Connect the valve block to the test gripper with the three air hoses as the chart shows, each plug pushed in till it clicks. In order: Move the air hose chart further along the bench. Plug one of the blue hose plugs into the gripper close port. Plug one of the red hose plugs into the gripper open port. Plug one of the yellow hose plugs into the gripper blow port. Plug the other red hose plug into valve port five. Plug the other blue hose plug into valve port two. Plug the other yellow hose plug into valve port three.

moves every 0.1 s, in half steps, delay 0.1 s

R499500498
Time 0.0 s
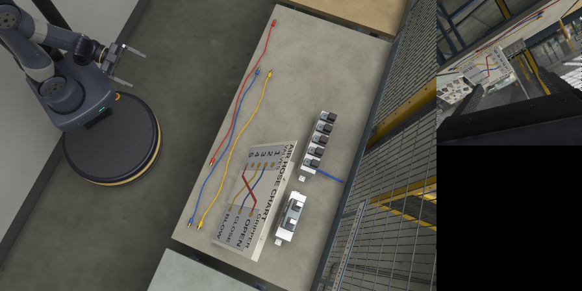C574 R418807416589529466541478589110e339711415

R499494498e500494500
R499480498e500480500
R499462498e499466498
R499452498e494456494
R499450498e490456492
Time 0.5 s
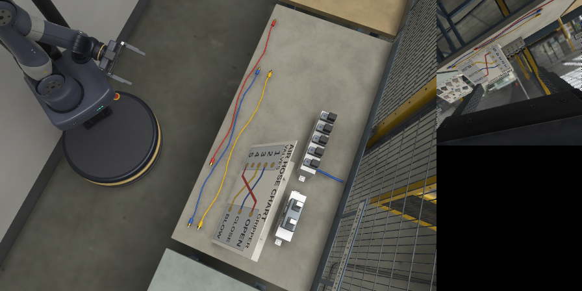C574 R418799416589529466541478589110e338705414

R499452498e494458494
R499466498e510460508
R499482498e517474515
Re510490508
hold
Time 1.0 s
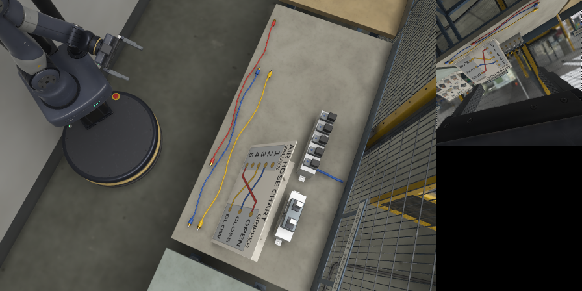C574 R418792416589529466541478589110e339697415

hold
hold
hold
B503499502
B509495506
B517491511
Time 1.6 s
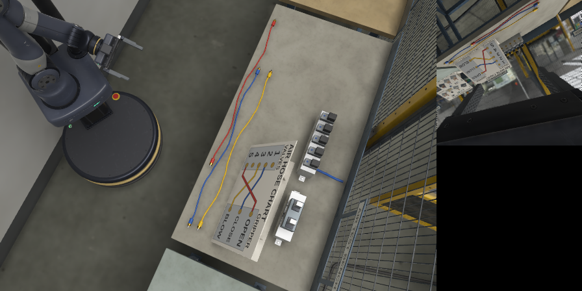C574 R418792416590529466540478589110e340697414

B525488516
R500500496 B532485521
B538481526
B544478530
B550476534
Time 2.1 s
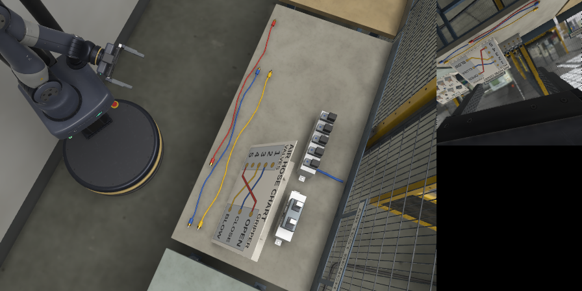C574 R421792407591529472535478591110e343697400

R501500497 B555474537
B558472539
B561471540
B563471541
B564470543
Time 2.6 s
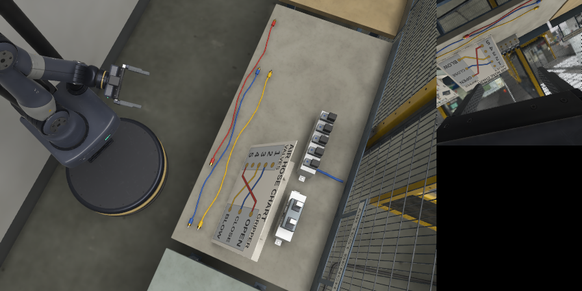C574 R428792388594529485522478595110e353697371

B564470543
B563470542
B562471541
B558473539
B553475535
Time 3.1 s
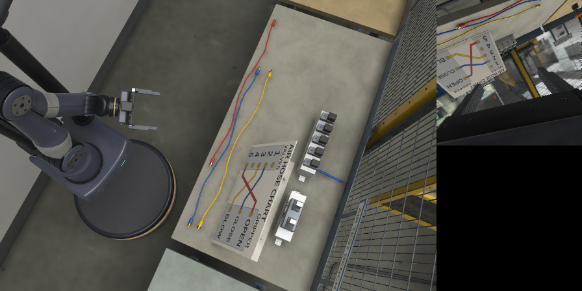C574 R441792368596529501506478597110e369697340

B548477532
B543479529
B537482525
B531485521
B523488516
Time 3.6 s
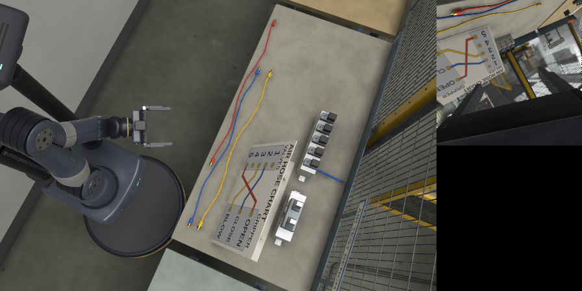C574 R452792355595529512495478597110e383697319

B515492510
hold
hold
hold
hold
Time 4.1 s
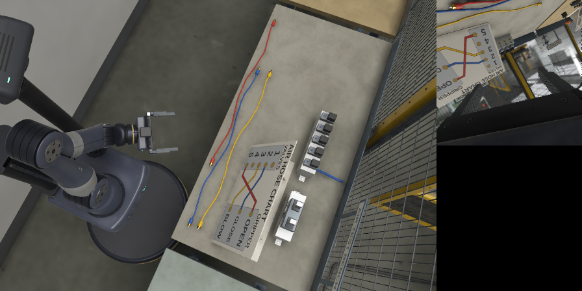C574 R456792352594529515491478597110e388697313

hold
E496500
E476500
E445500
E416500
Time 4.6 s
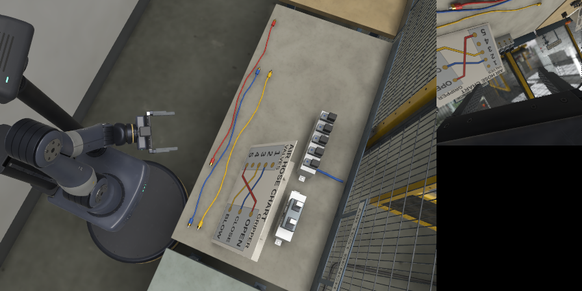C574 R455792352594529515492478597110e388697313

E402500
E410500
E437500
hold
hold
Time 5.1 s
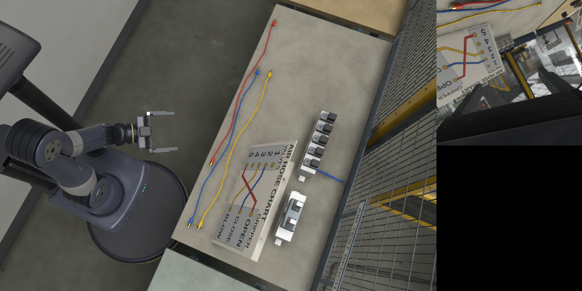C574 R455792352594529515492478597110e388697313

hold
hold
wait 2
R510496493507510500460
R523494487517520501460
R536492481524532501460
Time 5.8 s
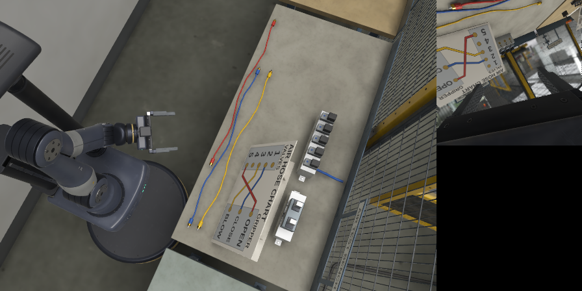C574 R457792352595529511496475597100e389697314

R544490476532542501460
R548490471538550499463
R547492466538552496500
R545494463538554496500
R539496462540554495500
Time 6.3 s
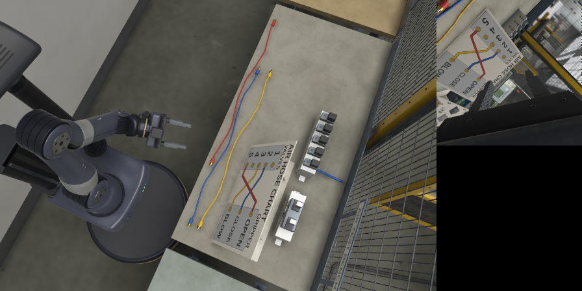C574 R469790345593530480533446577055e395698321

R534498461539554493500
R531500463538554492500
R526502463537556490500
R523504463536556488500
R519506463536556488500
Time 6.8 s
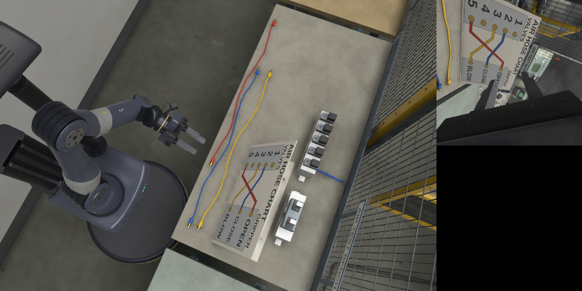C574 R478790335576537447557423528050e403701325

R516508466536556488500
R513508470533556488500
R511508473532556486500
R508510476531556485500
R506510477531558485500
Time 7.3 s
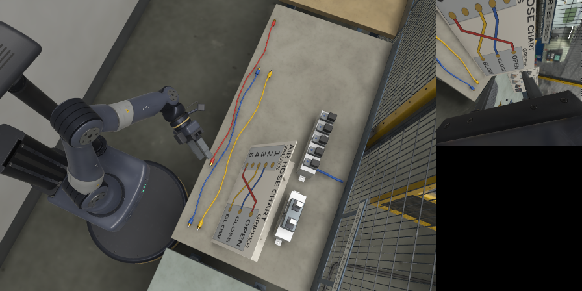C574 R482792327548550428547416473050e411704328

R505510482529558486500
R506508487529558486500
R505508489527558487500
R504508492527560487500
R505506497527560487500
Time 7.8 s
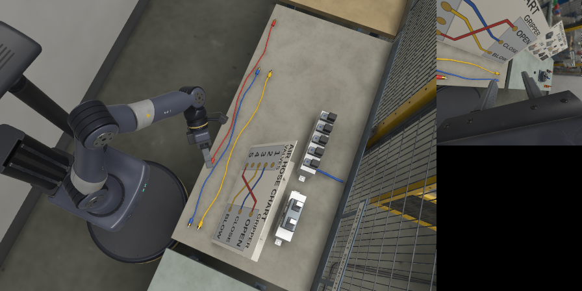C574 R484795323514566426510425435050e420707327

R506502498526560488500
R508500502524560489500
R512498504524562489500
R515496504522562490500
R518492505523562492500
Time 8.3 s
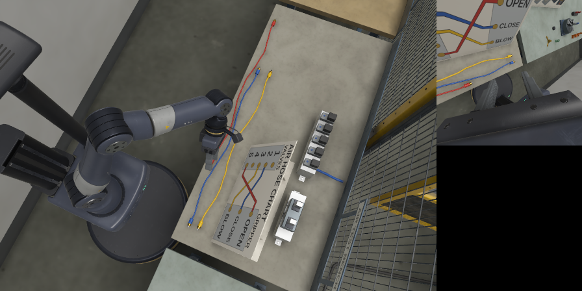C574 R487796324486581443465442426050e427710324

R521490506523560492500
R523486506523560492500
R528482506523562495500
R535480503525562498500
R540478500527562497500
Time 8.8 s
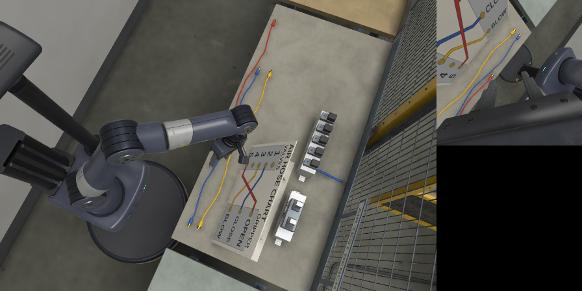C574 R494792326466592480421461452050e437714315

R544474495528562498500
R549472487529562500500
R555474478527560501500
R562474466530558502500
R569476456533558502500
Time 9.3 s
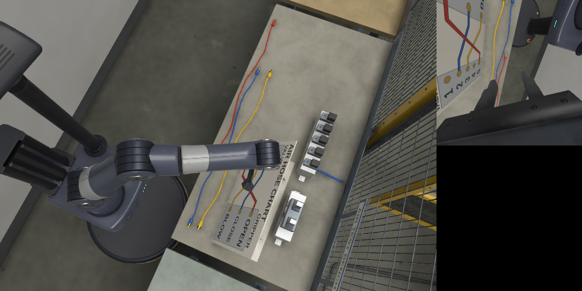C574 R508785323467591524406467495050e445719303

R576482440535558506500
R580488428538554506500
R577498418537548505500
R572506409534542504500
R561514411531534503500
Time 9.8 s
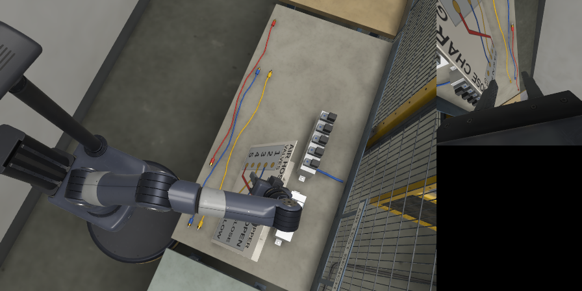C574 R530782305485575564414458529050e457736283

R550516424526526502500
R537516440518520502500
R523512458513512501500
R510506479507506500500
hold
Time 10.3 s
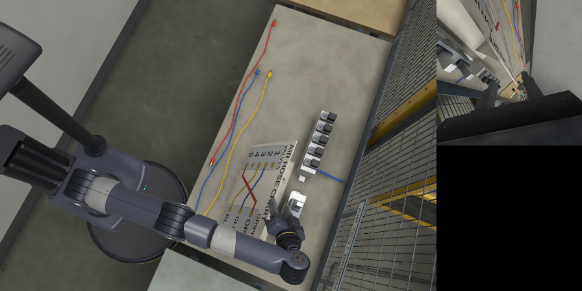C574 R541786288497562579421450536050e463755271

hold
hold
hold
R497498499
R496504505
R494516516
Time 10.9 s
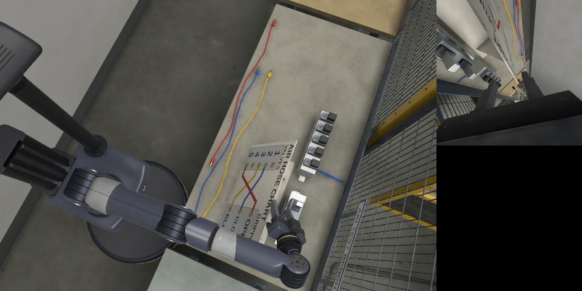C574 R541786288497561579421450536050e463755271

R490528528500498500500
R490536535
R489538534499498498500
R490532528499498498500
R491524523500498500500
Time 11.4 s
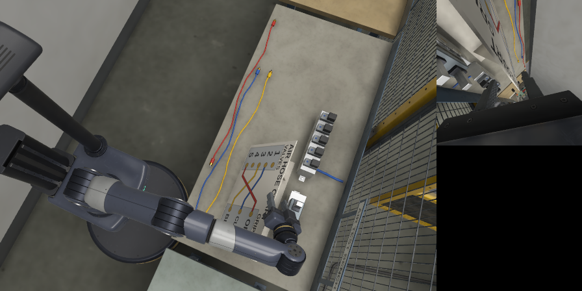C574 R539796296496561579421450535050e461747276

R494518516500498500500
R496510508
R498502504
hold
R497498499500500500460
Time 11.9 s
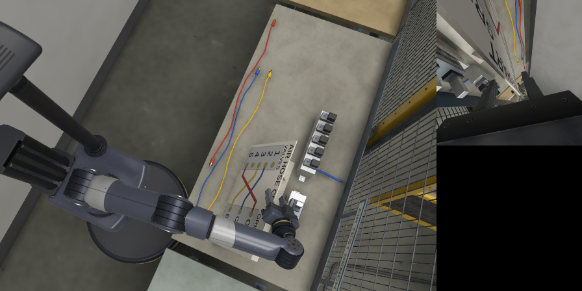C574 R539798299495561579420450534050e462747277

R497498499500500500460
R497498499500500500460
R497498499500500500462
hold
hold
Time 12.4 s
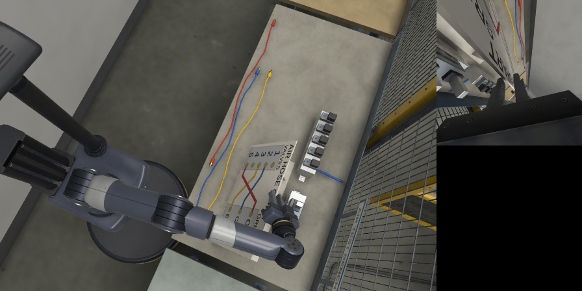C574 R539798299495561579420450534010e462747277

hold
hold
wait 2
R496494501
R494486502
R489472502502500499500
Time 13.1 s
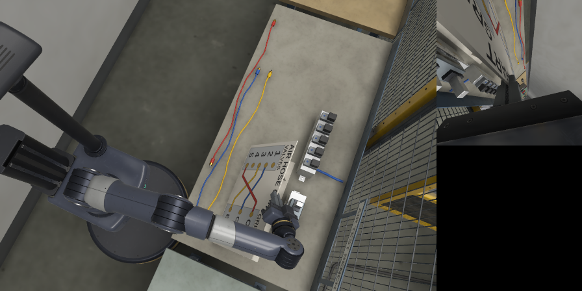C574 R538798299495562579420450534003e461746278

R484462505
R469464511
R454474518
R450482519
R455490515
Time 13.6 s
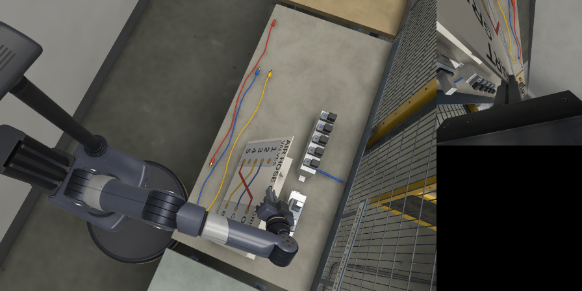C574 R533791301496561579420451534003e456736279

R466494513501498502500
R475496509
R486496504
hold
hold
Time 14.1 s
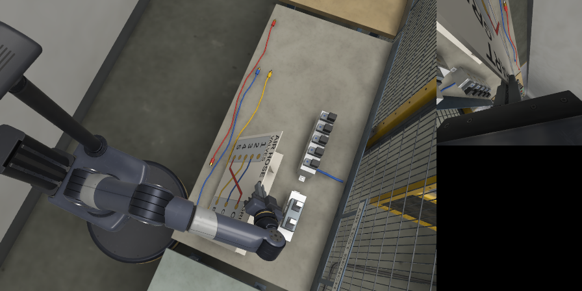C574 R525790304495561579420450533003e450728282

hold
hold
R494494499
hold
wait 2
B500502500
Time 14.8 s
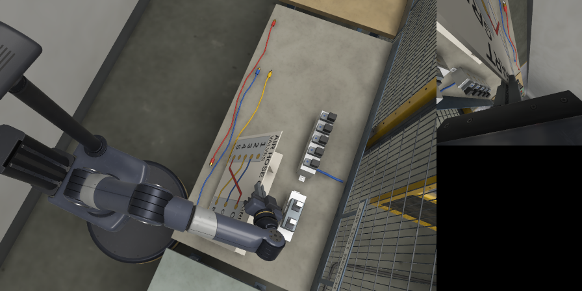C574 R525790304495561579420450533003e450728282

B501507500
B502515500
B502524500
B503532500
B504539500
